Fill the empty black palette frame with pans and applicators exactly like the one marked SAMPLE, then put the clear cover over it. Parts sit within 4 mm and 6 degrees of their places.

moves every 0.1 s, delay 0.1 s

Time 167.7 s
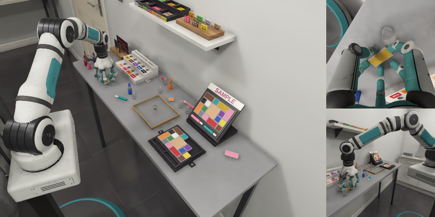C542 R416703536500600500590500543039t500474647i535489646m517524647r484522647l466489647e406592445

Rt500505500i500499500m498496500r503496500
Rt500506500m497496500r503495500
Rt500500499m497496500r501499500
Rt500499499m497496500
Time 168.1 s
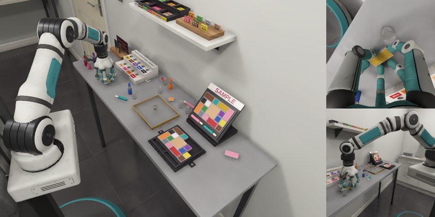C542 R416703535500600500590500543030t500478648i535489646m514519647r487519648l466490646e406592445

Rm497496500
Rm497495500r500499499
Rm499499499r501498499
Rt500504499i496502499m497496497r504494497l505501499
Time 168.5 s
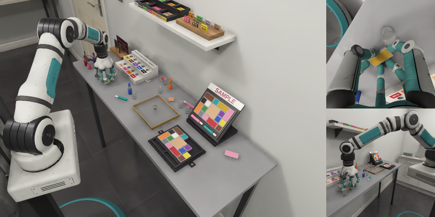C542 R416703536500600500590500543027t500476647i535488646m511516647r487518647l466489646e406592445

Rt500506498i493503498m496494496r506492496l508502498
hold
Rt500506497m498495498r503495497
Ri495501498r500496498
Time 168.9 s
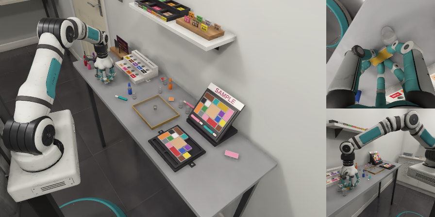C542 R416702536500600500590500543020t500479646i532490645m509513645r491514645l470490646e406592445

Rt500503498m498496498r502495498l505501498
Ri496501499
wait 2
R499494498
R500487498
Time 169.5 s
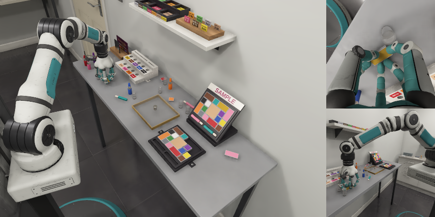C542 R416702536500600500590500543017t500481644i532490645m508512645r492513645l470490645e406592445

R503480493501502500500
R508478486501506500500
R515479476500512500500
R522482467499517500500
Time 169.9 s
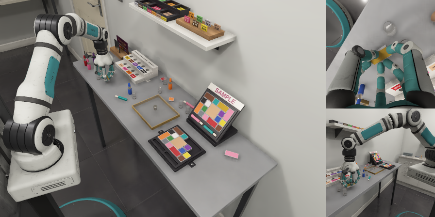C542 R419694532500600501593500537016t500481644i532490645m508512645r492512645l470490645e407584439

R527484460500520500500
R529486457500521500500
R529489456499523500500
R529491457499524500500
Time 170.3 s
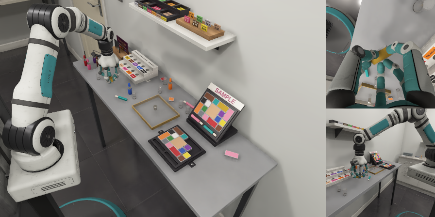C542 R431688514500600501600500507016t500481644i532490645m508512645r492512645l470490645e411572427

R530493457500524500500
R532495457500525500500
R533497456499526500500
R534498456499527499500
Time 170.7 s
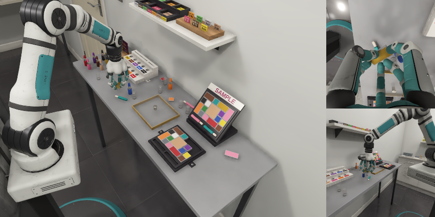C542 R445686496499600501595501468016t500481644i532490645m508512645r492512645l470490645e415565415

R535499457499528499500
R536499459500529500500
R537500461500529500500
R539501463499529499500
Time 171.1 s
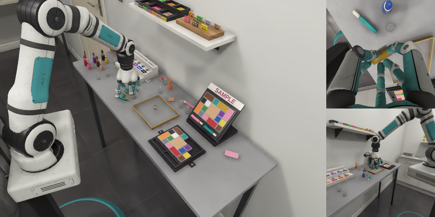C542 R461686477499600501572501431016t500481645i532490645m508512645r492512645l470490645e420562406

R539501464499530499500
R539499464500531500500
R538499463500531500500
R537500463499530499500
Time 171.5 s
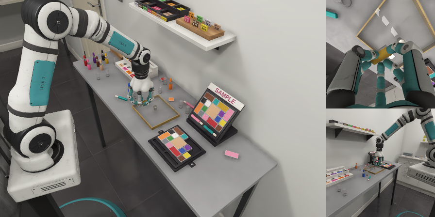C542 R479686462499600501533501406016t500481645i532490645m508512645r492512645l470490645e426561401

R537501462499530499500
R539501462500531499500
R540502462500531499500
R540503463500530500500
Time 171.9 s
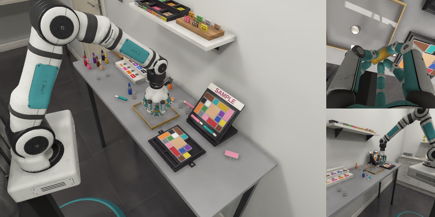C542 R497687445500600501486501401016t500481645i532490645m508512645r492512645l470490645e433563396

R541504463499530500500
R542504463499530499500
R541505463500530499500
R538506464500529499500
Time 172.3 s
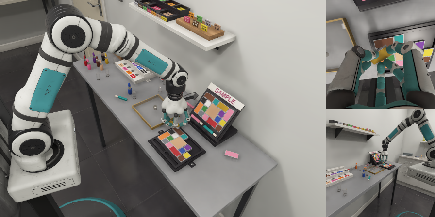C542 R515689429500600500443500418016t500481645i532490645m508512645r492512645l470490645e443567392

R532508469499525500500
R525510476499520500500
R516508484500514499500
R508504490500508499500
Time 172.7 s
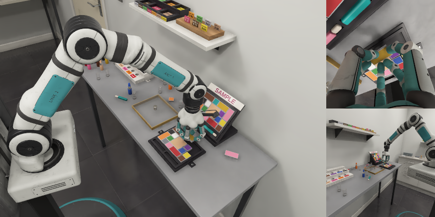C542 R529693417499600500418499443016t500481645i532490645m508512645r492512645l470490645e451572390

R503501495500504499500
hold
hold
hold
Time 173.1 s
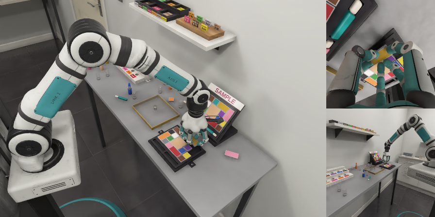C542 R530694416500600500415500448016t500481645i532490645m508512645r492512645l470490645e452572389

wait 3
R499499500
hold
R499499499
hold
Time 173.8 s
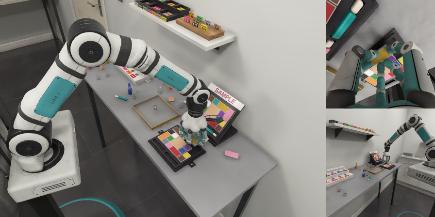C542 R530694416500600500415500448016t500481645i532490645m508512645r492512645l470490645e451572389

R499499499500499500500t500501500i497501499r500498499l503501499
R498500499501496499500m500499499r500499499
R496502498502493498500i498501499l502501499
R496504498503494496500
R497506498503498495500t500501500r499500500
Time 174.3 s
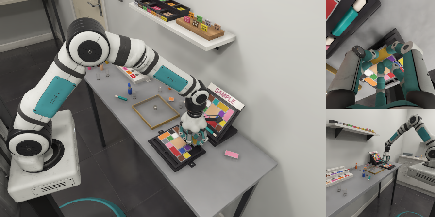C542 R530695416502600502418503442016t500480645i532490645m508512644r492512644l470491645e450571389

R497505498502500497500t500499500i499500500m501500500l501500500
R498504499
R497502498
R494500498t500501500
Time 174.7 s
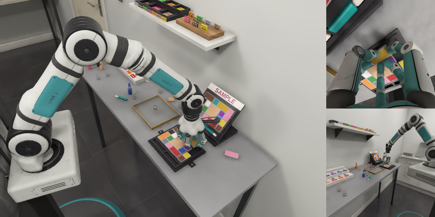C542 R529698416506600504419507442017t500480645i531490645m508512644r491512644l471491645e450571388

R495501499499500502500i499500500
R498502500497500504500
R501501501t500498501i502499501m502503502r498503502l498499501
R502499501499500501500t500493501i495502501m507510502r493510502l504501501
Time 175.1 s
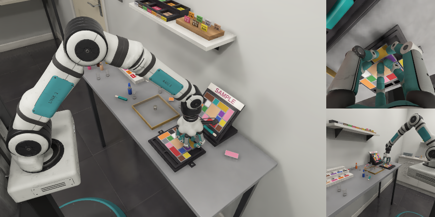C542 R528698416502600502419503442016t500481645i531490645m509512644r491512644l471491645e451572389

R501499500t500489501i498501501m509512502r491512502l500500501
Rt500488501i501500501m509513501r491513501l497499501
Rt500488501i506498501m508511501r492511501l492498501
Ri507497500m506508500r494508500l493498500
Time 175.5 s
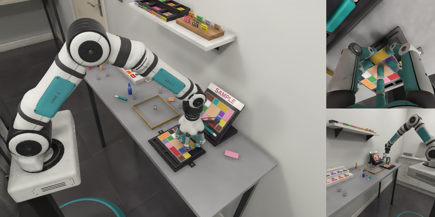C542 R528698416502600501419502441044t500469646i530491647m517524646r482524646l470490647e451572389

Ri505498500
Rm502503500
hold
hold
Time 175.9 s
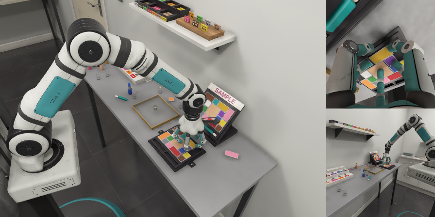C542 R528698416502600501419502441059t500463647i536488647m522530646r478530646l465489647e451572389

hold
R499493498
R501485497500499500500t500498500i501500500m501501500r499501500l499499500
R509480495500497500500t500495500i505499500m503504500r497504500l495498500
R520479491500496500500t500495500i505498500r497504500
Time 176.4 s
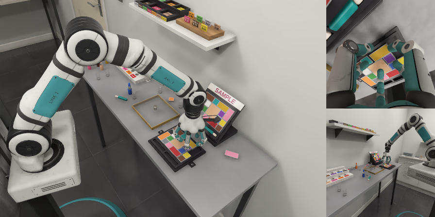C542 R530693415502600501420503440062t500461647i537488647m523532646r477531646l463488647e450571388

R531483484500494501500l496499500
R539488478500491501500
R543493476499489500500
R544496478499488500500
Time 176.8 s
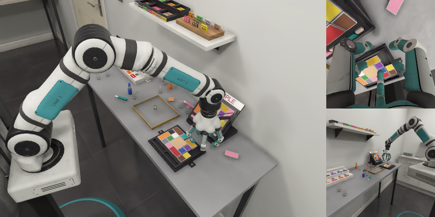C542 R546688407501600501429501430069t500458647i541487647m525534646r475534646l460487647e458577386

R540499483499486500500
R535502488499485500500
R529505494500484500500
R525507498500484500500
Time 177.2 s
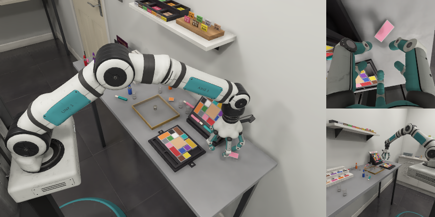C542 R563689402499600500447500416069t500458647i541487647m525534646r475534646l460487647e469590384

R521507500500486499500
R517505502500488499500
R511504502500492499500
R507503501500496499500
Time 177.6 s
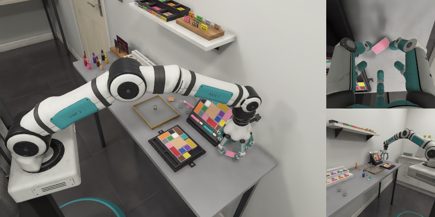C542 R571692403500600500463500407069t500458647i541487647m525534646r475534646l460487647e474599385

R503501500
R500500500
R499499500500500500500
hold
hold
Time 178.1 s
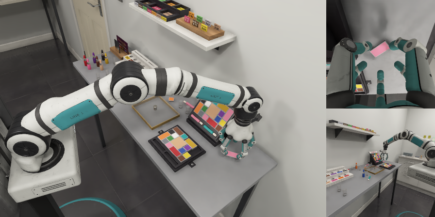C542 R572692403500600500464500407069t500458647i541487647m525534646r475534646l460487647e475601385

R499509499t500503500i498501500m499499500r501499500l502501500
R499519499t500502500
R499520499t500506499i493502499m496495499r504495499l506502499
R499516499t500502500i499501500m500499500r501500500l501500500
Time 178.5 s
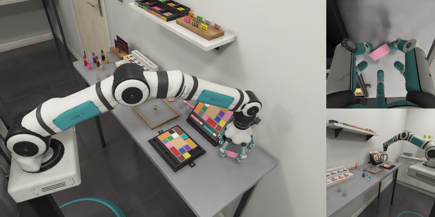C542 R572699403500600500464500407065t500460647i538487647m524533646r476533646l462488646e476603386

R499511499t500505500i496501500m498497500r502498500l503501500
R499506499t500505500i496501500m498497500r502497500l504501500
R499502500t500505500m498497500r502497500
Rt500505500i495502500m498497500r502497500l504501500
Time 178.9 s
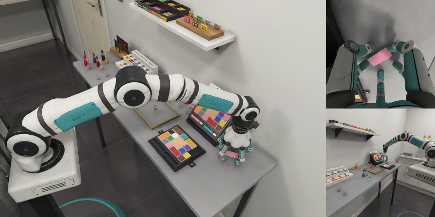C542 R572702403500600500464500407056t500466647i534489646m522530646r478530646l466489646e477605386

Rt500505500i496502500m498497500r502497500l504501500
Rt500505500i501500500m498497500l499500500
Rt500505500i501499500m498497501r502497501
R499500499t500505500m498497501r502497501
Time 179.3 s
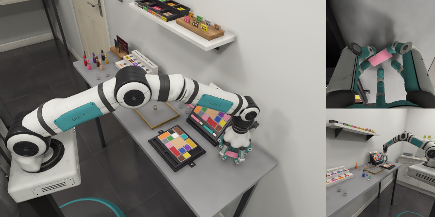C542 R572702403500600500464500407047t500472647i534489647m519527646r480527646l466489647e477605386

Rt500505500m497497500r502497500
Rt500505500m497496500r503495500
Rt500505500m497495500r503495500
Rt500501500m497496500r503496500
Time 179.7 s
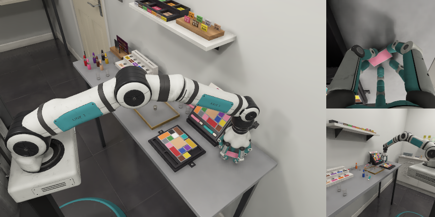C542 R572702403500600500464500407036t500478647i534489647m516523647r483523647l465489646e477605386

Rm497495500r503496500
Rm496495500r504496500
Rt500499500r503496500
Rm496495500r503495500
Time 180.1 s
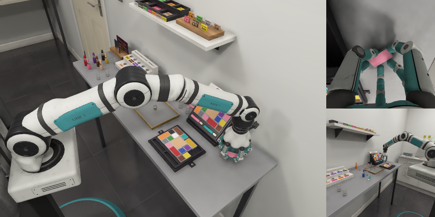C542 R572702403500600500464500407029t500477647i534489647m513518647r487519647l465489646e477605386

Rm499499499r503495499
Rt500502499i498501499m499498499r501498499l501500500
Rt500506498i494502498m497495497r503496497l505501499
Rt500508497i491503497m495493496r504495496l508502498
Rt500507497i493502498
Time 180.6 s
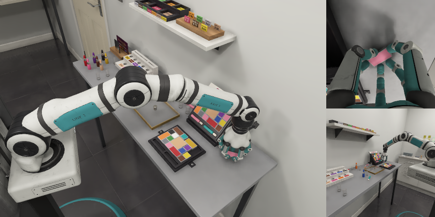C542 R572702403500600500464500407025t500478647i532489646m511516646r489516646l466489646e477605386

hold
Rt500503498i495501498r502495497
Rr502496498
R499500500500499500500
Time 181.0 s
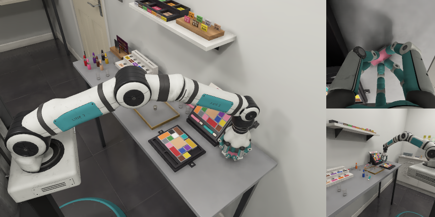C542 R572702403500600500464500407018t500483644i530490645m509514645r491514645l469490646e477605386

R499496499
R497490499500498500500
R490480498500494500500
R482473498500488500500
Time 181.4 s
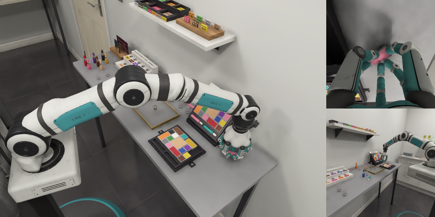C542 R571699403500600500467500406017t500482645i530490645m508513645r492513644l469490646e475601385

R472473499500480500500
R464478501500473500500
R460486502500470500500
R460495503500469501500
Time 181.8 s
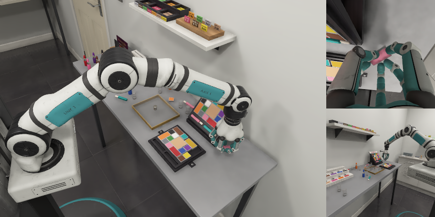C542 R558689403501600500500500400017t500482645i530490645m508513645r492513644l469490646e464583385

R462503503500470501500
R464508503500471500500
R469509503500475500500
R475508502500480501500
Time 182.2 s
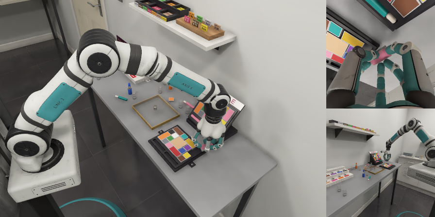C542 R541691404501600500544499410017t500482645i530490645m508513645r492513644l469490646e455575385

R483506501500487501500
R490503501500493500500
R495501500500497501500
hold
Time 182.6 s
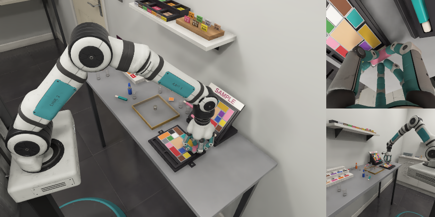C542 R535694405500600500559500419017t500482645i530490645m508513645r492513644l469490646e454573385

R500499499501500500500
hold
R499499499500500500500
R499500499i496502499
